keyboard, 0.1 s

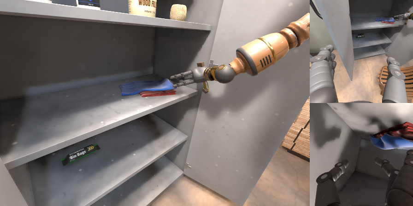R 188 210 776, -45 28 85, -80 29 -52, 65, tips 0 -42 145, 23 103 129, 0 40 147, -23 103 129. L 21 106 -206, -38 41 83, 91 1 42, 126, tips 0 76 145, 23 -74 147, 0 -74 147, -23 -74 147. Camera 1074, 3 46 89, 100 -7 0

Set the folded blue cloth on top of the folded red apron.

R> a1 f3 s3 k2 j3 x3 thumb 0 2 0
